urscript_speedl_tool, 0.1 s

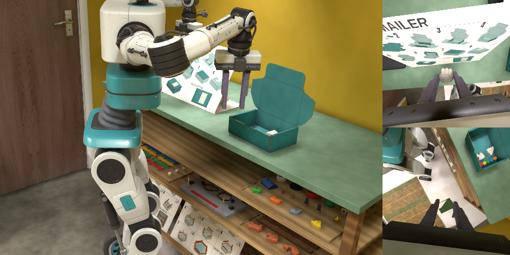R 146 462 1250, -1 100 9, 100 0 10, 43. L -1 508 1959, -3 100 -2, 70 1 -72, 45. Base. Camera 722, 2 40 92, 100 -4 0

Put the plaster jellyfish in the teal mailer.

speedl(in_tool([0.000, 0.000, 0.000, 0.00, 0.00, 0.00]), a=5) # right
rq_move(168) # right
speedl(in_tool([-0.006, 0.282, 0.042, 0.04, 0.36, 0.07]), a=5) # left
rq_move(176) # left
set_base([0.000, 0.000, 0.00])
